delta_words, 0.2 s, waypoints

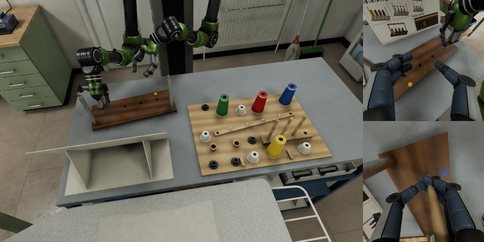R -382 749 659, 0 100 0, -8 0 100, 0, tips 0 -5 144, 12 5 145, -12 7 146. L -208 641 770, -38 57 -73, -89 0 46, 44, tips 0 31 145, 12 -30 147, -12 -30 147. Base. Camera 813, -3 80 60, 100 4 0

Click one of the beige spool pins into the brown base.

R up 5 tipaway 0t500502500i500499500m500497499 L down 1 open 1t500500500i500500500m500500500 B500500500
